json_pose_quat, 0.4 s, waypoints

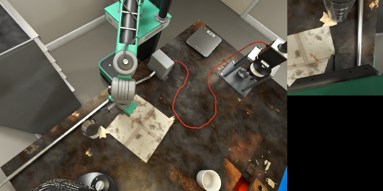R 516 437 874, 0 0 -100, 16 -99 0, 5. Camera 657 576 1579, -36 -17 -92, -70 69 15
{"arm": {"position": [0.516, 0.437, 0.874], "rotation": [0.002, -0.997, -0.079, 0.000], "gripper": 0.005}}

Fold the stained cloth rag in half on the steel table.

{"arm": {"position": [0.515, 0.441, 0.892], "rotation": [-0.001, -0.997, -0.078, -0.001], "gripper": 0.006}}
